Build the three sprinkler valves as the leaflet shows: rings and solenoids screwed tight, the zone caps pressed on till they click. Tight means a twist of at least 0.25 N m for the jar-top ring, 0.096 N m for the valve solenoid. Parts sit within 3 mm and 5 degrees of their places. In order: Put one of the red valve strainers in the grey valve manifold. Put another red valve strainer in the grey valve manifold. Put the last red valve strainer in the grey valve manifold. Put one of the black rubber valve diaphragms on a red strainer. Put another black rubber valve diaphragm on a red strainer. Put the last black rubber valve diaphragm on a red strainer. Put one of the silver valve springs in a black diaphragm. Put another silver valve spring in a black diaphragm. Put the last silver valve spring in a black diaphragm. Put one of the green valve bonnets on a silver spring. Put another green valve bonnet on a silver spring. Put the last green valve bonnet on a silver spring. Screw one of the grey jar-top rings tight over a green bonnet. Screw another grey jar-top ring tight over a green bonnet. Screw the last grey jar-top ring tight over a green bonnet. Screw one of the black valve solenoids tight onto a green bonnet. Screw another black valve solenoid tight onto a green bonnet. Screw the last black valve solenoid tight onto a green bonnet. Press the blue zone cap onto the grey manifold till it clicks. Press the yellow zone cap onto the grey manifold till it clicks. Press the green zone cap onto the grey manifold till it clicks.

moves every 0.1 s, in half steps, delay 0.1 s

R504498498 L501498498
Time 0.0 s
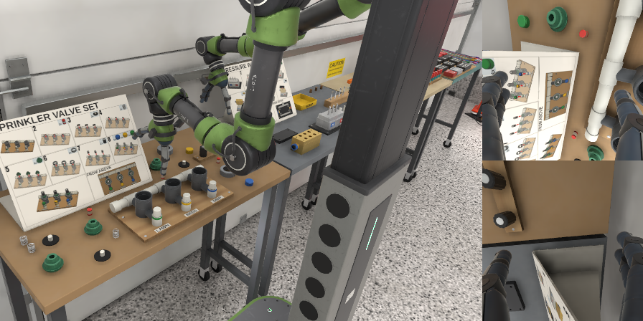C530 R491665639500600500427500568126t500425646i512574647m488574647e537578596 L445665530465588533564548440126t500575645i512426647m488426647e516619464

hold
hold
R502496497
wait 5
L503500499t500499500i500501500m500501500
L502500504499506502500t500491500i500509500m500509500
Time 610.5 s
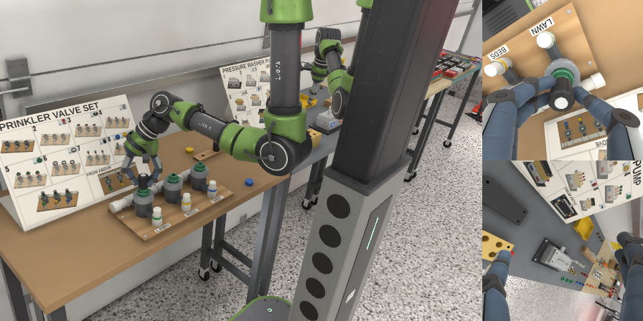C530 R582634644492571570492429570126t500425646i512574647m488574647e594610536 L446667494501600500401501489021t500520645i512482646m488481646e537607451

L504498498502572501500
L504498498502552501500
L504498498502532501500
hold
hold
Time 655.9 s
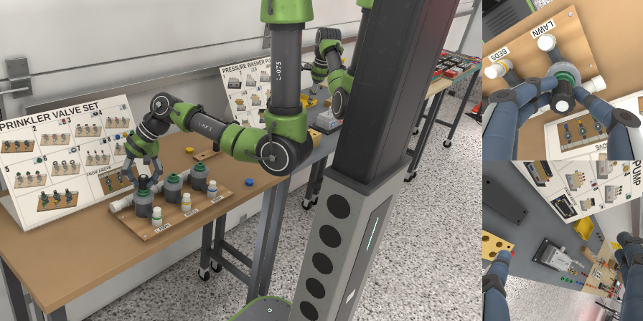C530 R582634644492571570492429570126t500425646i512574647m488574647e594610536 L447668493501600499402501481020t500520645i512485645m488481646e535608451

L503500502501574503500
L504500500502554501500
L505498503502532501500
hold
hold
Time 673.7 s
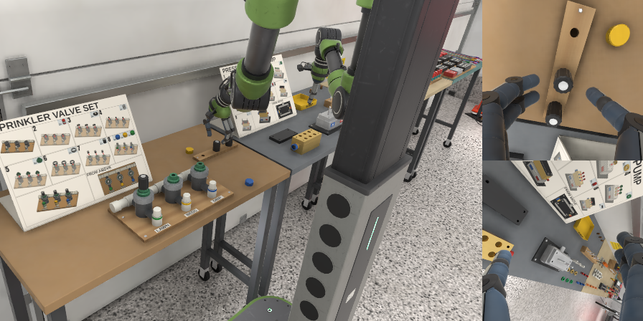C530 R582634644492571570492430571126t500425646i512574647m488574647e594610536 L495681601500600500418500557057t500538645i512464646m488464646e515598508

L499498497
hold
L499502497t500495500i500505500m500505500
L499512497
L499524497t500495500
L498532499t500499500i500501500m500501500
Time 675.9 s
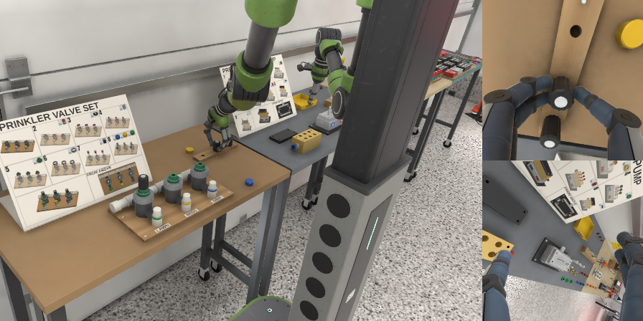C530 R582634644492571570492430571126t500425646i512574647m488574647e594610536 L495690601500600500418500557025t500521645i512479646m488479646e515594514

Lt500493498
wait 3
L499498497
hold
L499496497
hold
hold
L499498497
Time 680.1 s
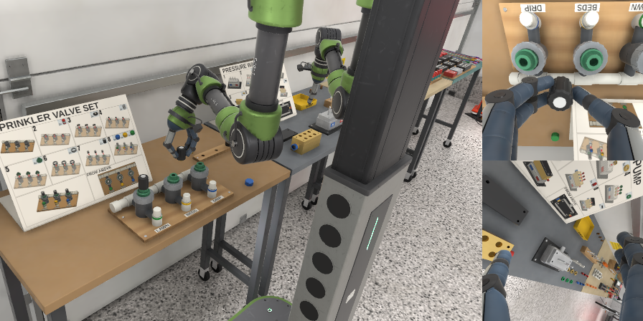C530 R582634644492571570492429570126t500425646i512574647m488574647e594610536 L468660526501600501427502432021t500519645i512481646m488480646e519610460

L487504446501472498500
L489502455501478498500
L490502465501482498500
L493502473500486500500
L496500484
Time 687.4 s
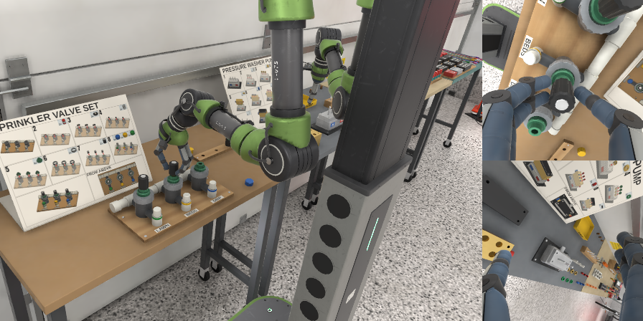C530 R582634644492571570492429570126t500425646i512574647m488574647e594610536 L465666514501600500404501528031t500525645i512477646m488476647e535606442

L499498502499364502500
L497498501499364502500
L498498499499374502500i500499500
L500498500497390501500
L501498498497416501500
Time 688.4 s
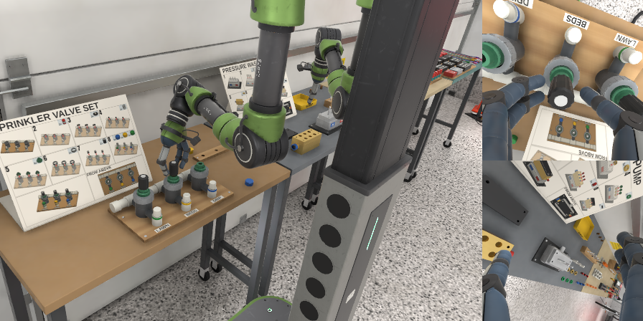C530 R582634644492571570492429570126t500425646i512574647m488574647e594610536 L464666514500600500451500413043t500531645i512471646m488470647e521610458

hold
L503500499t500492500i500508500m500509500
L505502499t500488500i500511500m500512500
Lt500492500i500508500m500508500
L504500498500502500500t500497499i500503499m500503499
L502498497500512500500t500494498i500505499m500505498
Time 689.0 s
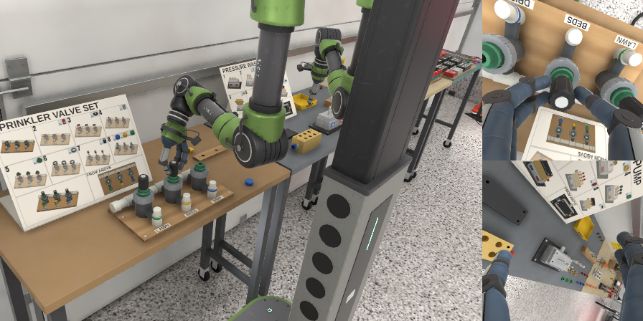C530 R582634644492571570492430571126t500425646i512574647m488574647e594610536 L465666514500600500451500413025t500521645i512479646m488479647e521610458

L501498498500528500500t500492497i500506498m500506498
L501498498500550500500i500505499
L501498498500570500500t500493498m500506499
L503498499500588500500i500504499
L503498499500600500500
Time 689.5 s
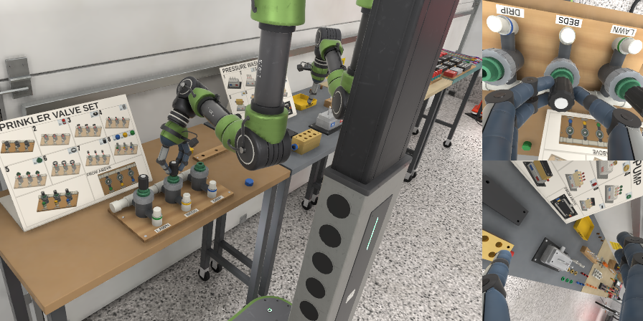C530 R582634644492571570492429570126t500425646i512574647m488574647e594610536 L465666514500600500428500431021t500520644i512481646m488481646e524609453

L504498498502610501500
L502498497502616501500
L504498498502616501500
L504498498502612501500
L504500498502604501500
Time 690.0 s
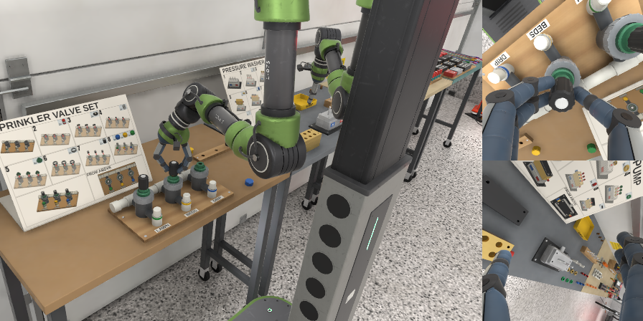C530 R582634644492571570492429570126t500425646i512574647m488574647e594610536 L465666515501600500400501494021t500520645i512482646m488482646e531607444

L502498497502592501500
L502498497502572501500
L502498497502552501500
L502498497502532501500
hold
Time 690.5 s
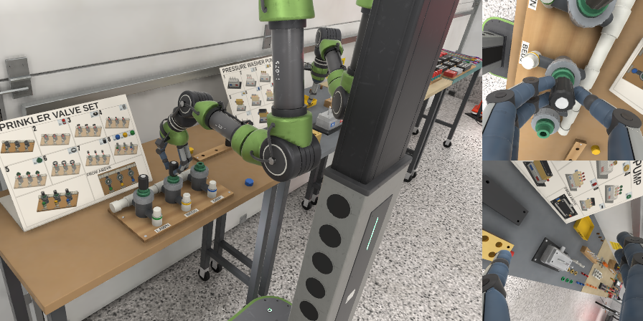C530 R582634644492571570492429570126t500425646i512574647m488574647e594610536 L465666515501600499414501552021t500521645i512483646m488482646e537606441

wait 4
Lt500496499i500501500m500502499
Lt500499500i500501500m500501500
Lt500502500i500498500m500498500
Lt500503500i500497500m500497500
Lt500503500i500496500m500496500
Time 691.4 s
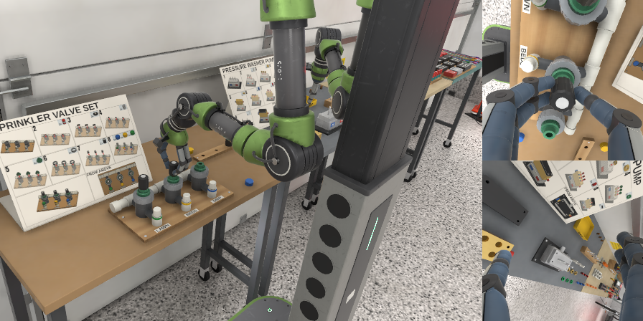C530 R582634644492571570492429570126t500425646i512574647m488574647e594610536 L465666514500600500418500557023t500522645i512482646m488482647e538606441

Lt500508500i500491500m500490500
Li500491500
Lt500505500i500493501
Lm500497500
hold
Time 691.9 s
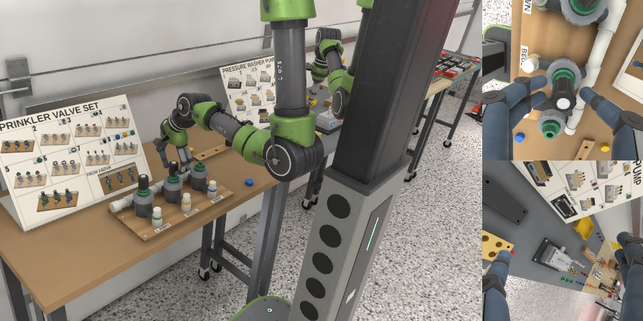C530 R582634644492571570492429570126t500425646i512574647m488574647e594610536 L465666514500600500418500557042t500530645i512472646m488472647e538605441

L501500498500492500500i500499500
L501500498500476500500
L501500498500450500500
L503500499500420500500
L500500500500396500500
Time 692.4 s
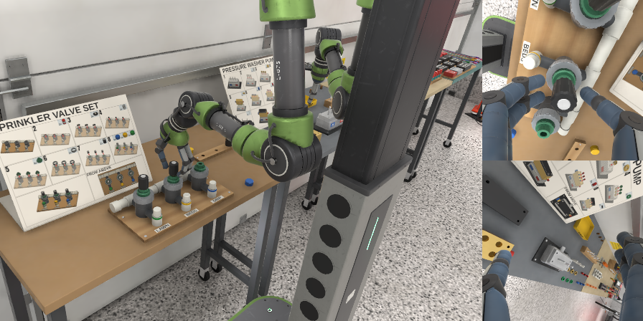C530 R582634644492571570492429570126t500425646i512574647m488574647e594610536 L465666514501600500410501543043t500531645i512470647m488471647e537606441

L500498500499376502500
L497498501499364502500
L497498501499358502500
L497498501499366502500
L500496500499380502500
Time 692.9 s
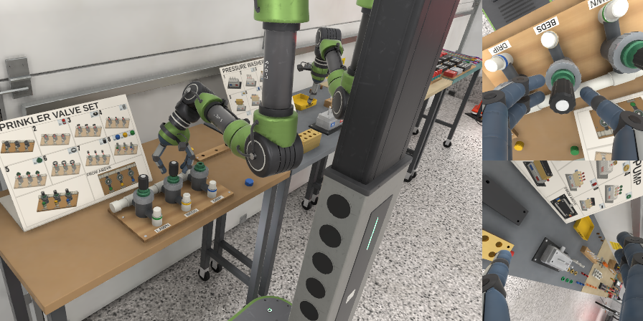C530 R582634644492571570492429570126t500425646i512574647m488574647e594610536 L465667514501600501410501457043t500531645i512470647m488471647e528608447

L500496500497402501500
L501496498497426501500
L501498498498450499500
hold
hold
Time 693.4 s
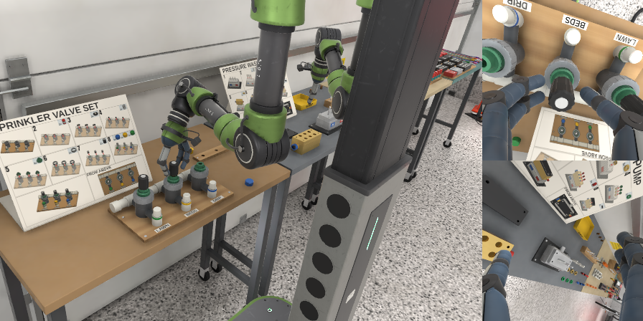C530 R582634644492571570492429570126t500425646i512574647m488574647e594610536 L465666514500600500449500414043t500531645i512470647m488471647e522610457

hold
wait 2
Lt500492500i500508500m500508500
Lt500488500i500512500m500512500
Lt500494500i500505500m500504500
Lt500496499i500503499m500503499
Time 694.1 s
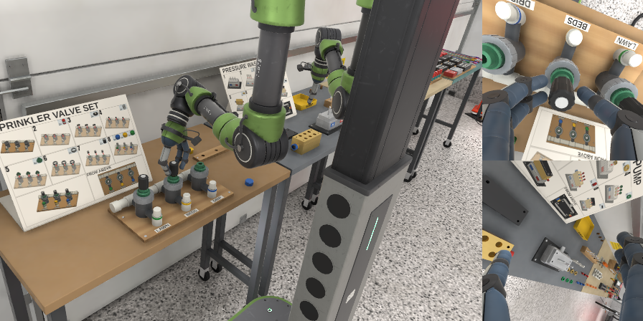C530 R582634644492571570492430571126t500425646i512574647m488574647e594610536 L465666514500600500451500413027t500522645i512478647m488478647e521610458

Lt500493498i500506499m500506499
Lt500491497i500508498m500508498
L501500498
Lt500492498
hold
hold
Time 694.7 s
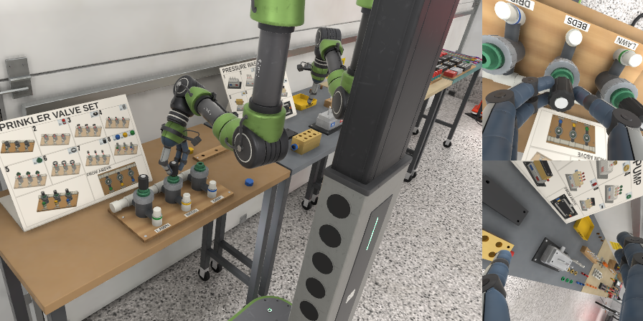C530 R582634644492571570492429570126t500425646i512574647m488574647e594610536 L465666514500600500451500413021t500520645i512482646m488481646e521610458

L501500498500506500500m500506499
L501500498500518500500
L503500499500538500500
L503500499500560500500
L503500499500580500500
L504500498500596500500
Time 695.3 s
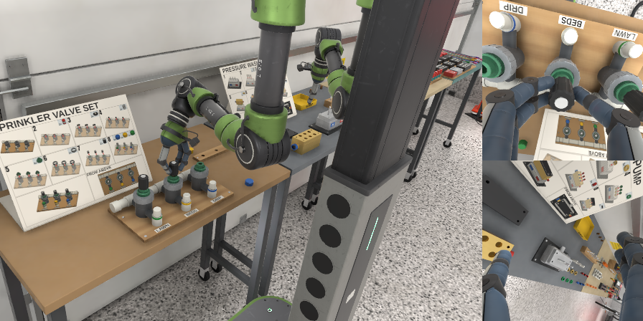C530 R582634644492571570492429570126t500425646i512574647m488574647e594610536 L465666514500600500437500423021t500520645i512482646m488482646e523610455

L504500498502608501500
L504500498502614501500
L504500498502616501500
L504500498502616501500
L504500498501610503500
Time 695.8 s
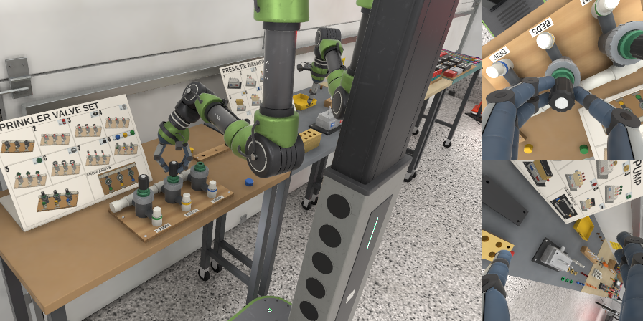C530 R582634644492571570492429570126t500425646i512574647m488574647e594610536 L465666514501600500401501485021t500520645i512482646m488482646e530608445

L502500497501600503500
L501500498501582503500
L501500498502562501500
L503500499502542501500
hold
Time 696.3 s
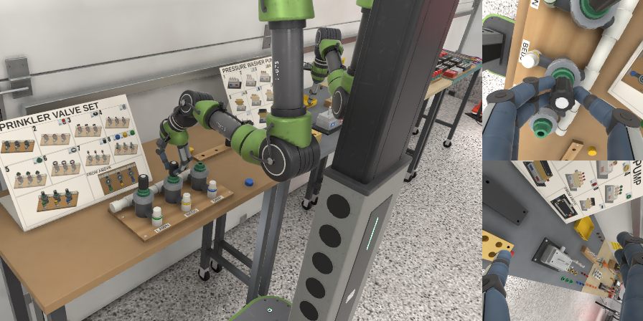C530 R582634644492571570492429570126t500425646i512574647m488574647e594610536 L465666515500600499413501549021t500520645i512483646m488482646e537606441

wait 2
Li500503499
hold
Lt500494498i500502500m500503499
Lt500498500i500501500m500501500
Lt500501500i500499500m500499500
Lt500502500i500498500m500498500
Lt500503500i500497500m500497500
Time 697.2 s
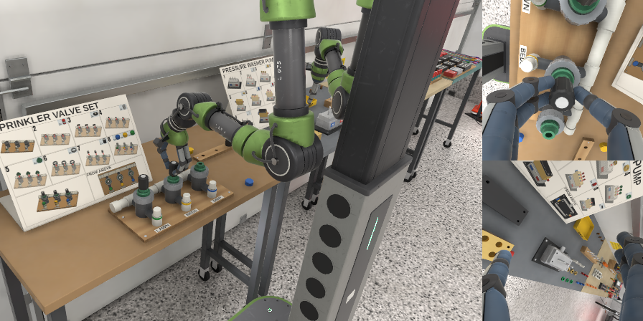C530 R582634644492571570492429570126t500425646i512574647m488574647e594610536 L465666515500600500418500557023t500521646i512482646m488481647e538606441

Lt500504500i500495500m500495500
Lt500509500i500491500m500490500
L499498497t500507500i500492500
hold
Li500497501
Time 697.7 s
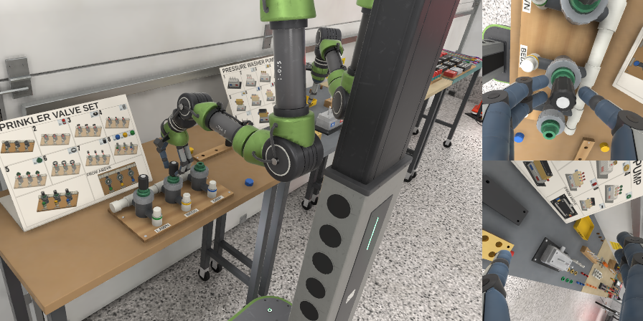C530 R582634644492571570492429570126t500425646i512574647m488574647e594610536 L465667515500600500418500557040t500530646i512474646m488473647e538606441

L501500498500498500500
L501500498500484500500i500499500
L501500498500464500500
L501498498500436500500
L501498498500408500500
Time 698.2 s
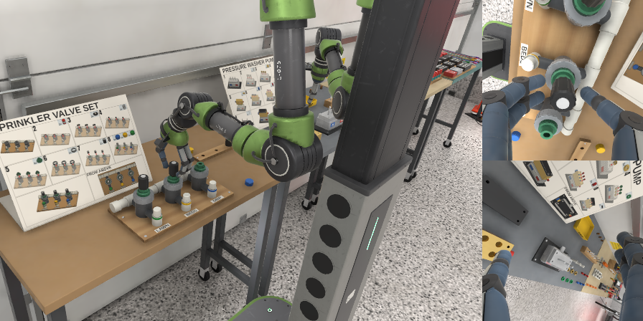C530 R582634644492571570492429570126t500425646i512574647m488574647e594610536 L465667514500600500414500551044t500531646i512471647m488470647e537606441

L500498500500386500500
L500498500499370502500
L498498499499362502500
L497498501499360502500
L498498499499372502500
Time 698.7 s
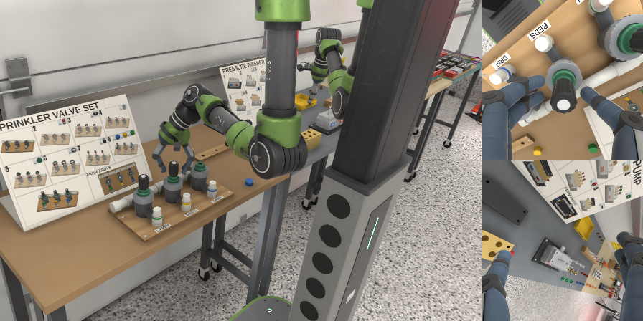C530 R582634644492571570492429570126t500425646i512574647m488574647e594610536 L465667514501600500403501476044t500531646i512471646m488470647e529608446

L498498499497388501500
L501498498497414501500
L501498498498438499500
L502498497498464499500
hold
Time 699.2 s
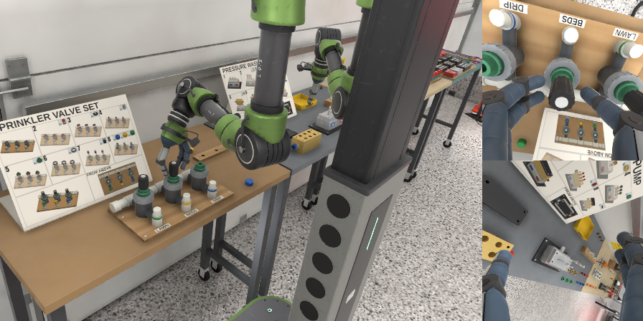C530 R582634644492571570492430571126t500425646i512574647m488574647e594610536 L465666514500600500444500417044t500531646i512471646m488470647e522610456

hold
L501500498500498500500
hold
hold
hold
Lt500491500i500508500m500508500
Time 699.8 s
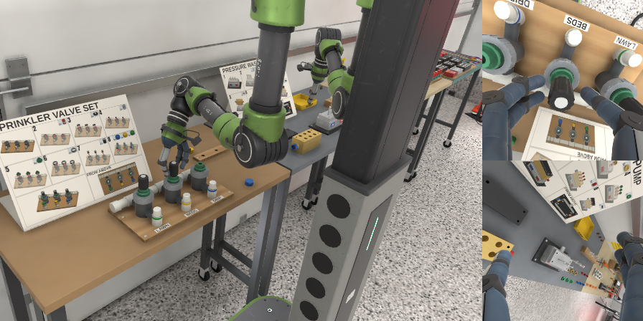C530 R582634644492571570492430571126t500425646i512574647m488574647e594610536 L465666514500600500451500413044t500531646i512471646m488470647e521610458

Lt500488500i500511500m500512500
Lt500492500i500508500m500508500
Lt500496499i500503500
Lt500497500i500502500m500503500
Lm500502500
Lt500494498i500504499m500504499
Lm500505499
Lt500493497i500505498m500506498
Lt500493498i500505499
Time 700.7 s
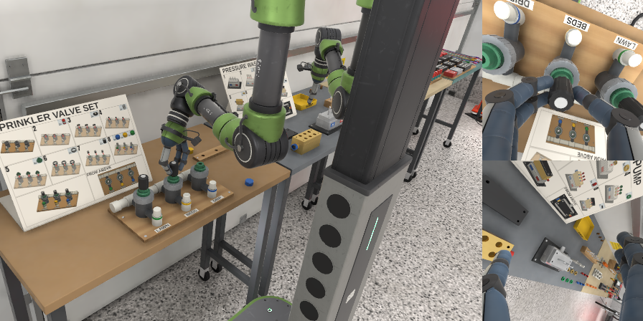C530 R582634644492571570492429570126t500425646i512574647m488574647e594610536 L465667514500600500451500413022t500519645i512481646m488481647e521610458

L503498499500506500500
L503498499500518500500
L503498499500538500500
L503498499500560500500t500492498
L503500499500580500500t500491497i500505498m500506498
L503500499500596500500
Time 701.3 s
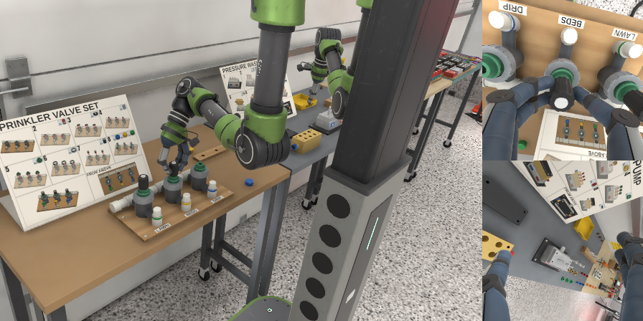C530 R582634644492571570492429570126t500425646i512574647m488574647e594610536 L465667514500600500437500423021t500520645i512481646m488481646e523610455

L503498499502608501500
L504498498502614501500
L504498498502616501500
L504498498502616501500
L504498498502610501500
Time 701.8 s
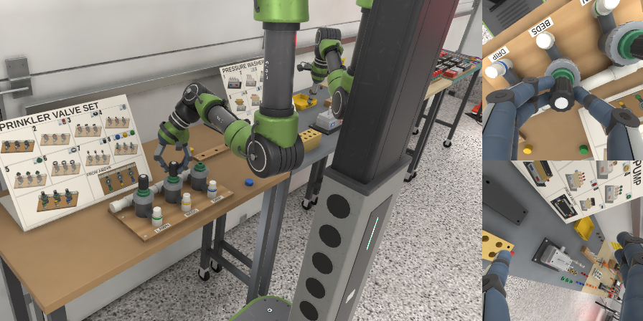C530 R582634644492571570492429570126t500425646i512574647m488574647e594610536 L465667515501600500401501485021t500520645i512482646m488482646e530608445

L504500498502600501500
L504500498501582503500
L504500498502564501500
L504498498502542501500
L502498497502524501500
